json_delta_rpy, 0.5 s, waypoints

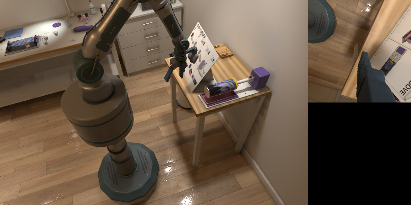R 527 62 976, 2 5 -100, 100 7 2, 88. Base. Camera 124 -820 1843, 15 64 -75, 94 -34 -10

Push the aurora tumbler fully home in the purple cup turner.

{"arm": {"position": {"x": 15.6, "y": 84.1, "z": -30.8}, "rotation": {"roll": -1.9, "pitch": -0.5, "yaw": 34.1}}}
